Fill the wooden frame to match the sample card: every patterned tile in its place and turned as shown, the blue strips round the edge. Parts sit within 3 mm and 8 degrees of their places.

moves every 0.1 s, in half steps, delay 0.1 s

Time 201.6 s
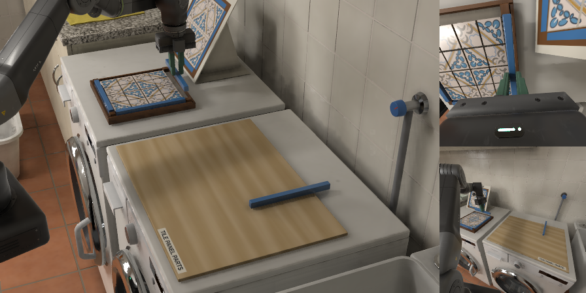C532 R469715698500600499594500534014e412627630

hold
hold
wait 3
R502498494
hold
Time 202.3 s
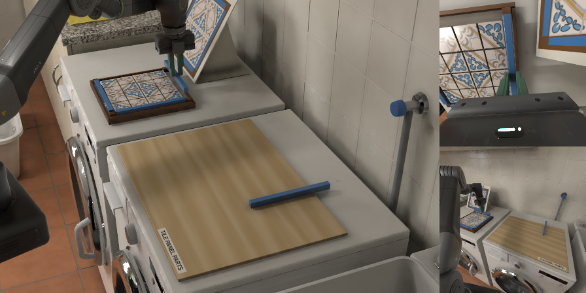C532 R469716699500600500594500535014e412628631

hold
hold
R499504496
R499514496
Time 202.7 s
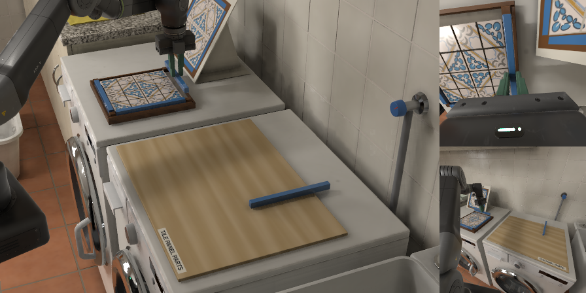C532 R469717698500600500594500535014e412628631

R499520498
R499522498
R499518498
R501512496
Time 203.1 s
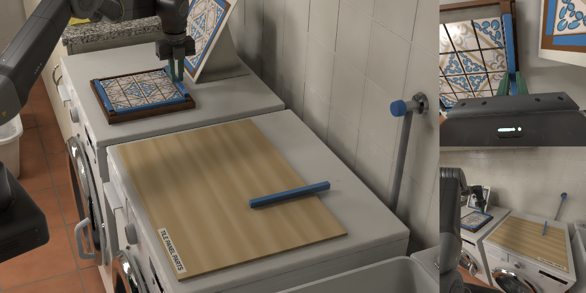C532 R469722698500600500594500535014e413630631

hold
R499500498
hold
hold
R501498498500498500516
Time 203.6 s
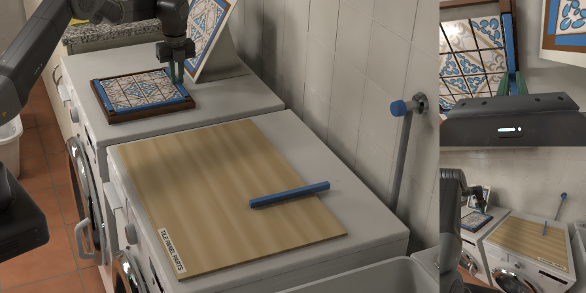C532 R469723698500600500594500535014e413631632

hold
hold
hold
hold
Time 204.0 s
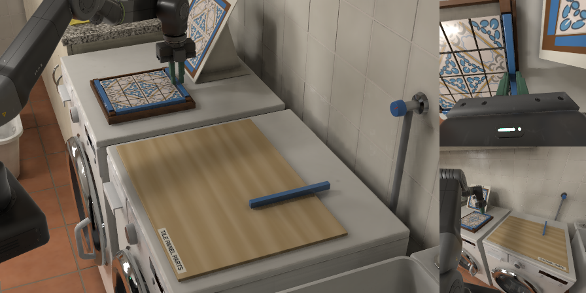C532 R469723698500600500593500536026e413631632

hold
hold
R499498498
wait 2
R499484496
R503470490500502500500
R514456469501506498500
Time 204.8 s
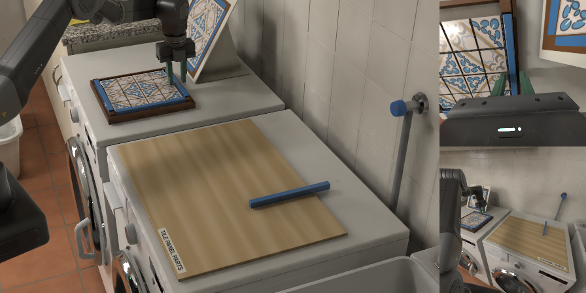C532 R469722698500600500593500536030e413630632

R527454443500510500500
R539460420500516500500
R544474409500522500500
R547484406500528500500
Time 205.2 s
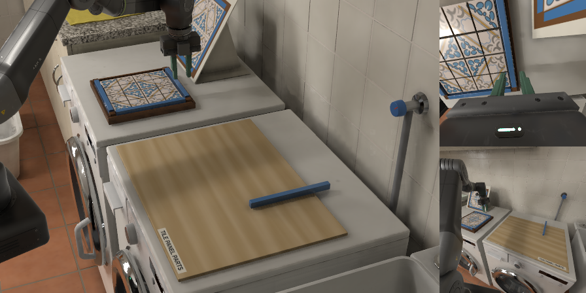C532 R475713687500600500596500529030e415620624

R547490406500530500500
R547494406500530500500
R546496403500532500500
R546498403500532500500
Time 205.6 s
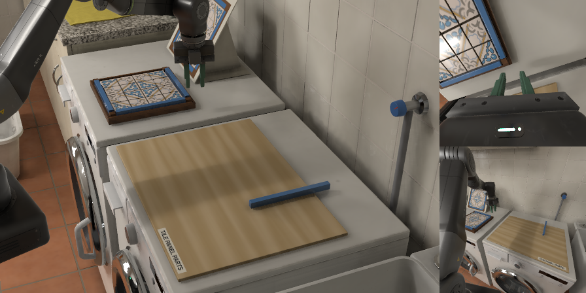C532 R485711667500600500600500507030e420612613

R548498404500530500500
R548498404500530500500
R547500406498532499500
R547498406498532499500
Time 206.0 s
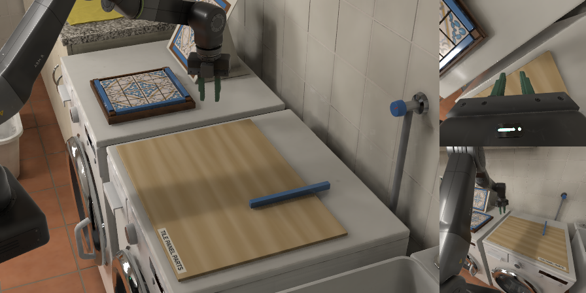C532 R496711645500600501598500483030e426607603

R545498405500530500500
R545498405500530500500
R545498405500532500500
R547498406500532500500
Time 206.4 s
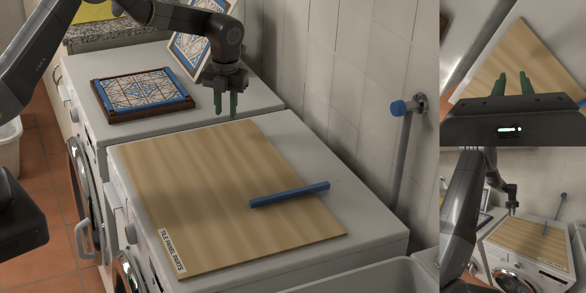C532 R507711624500600500591500459030e433606593

R547498406498530499500
R545500405498530499500
R545500407500530500500
R545498407500530500500
